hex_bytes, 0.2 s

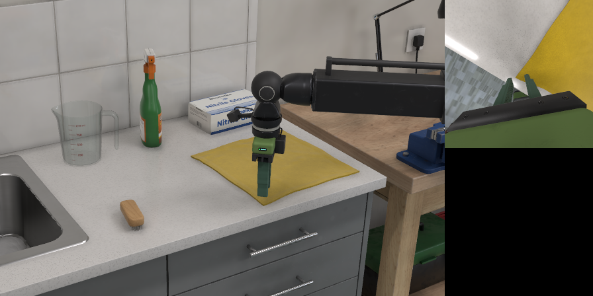R 114 819 1559, 1 100 5, 18 -5 98, 31. Camera 1777, 1 42 91, 100 -2 0

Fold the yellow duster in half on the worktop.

8007F68CA7F77FF800B85
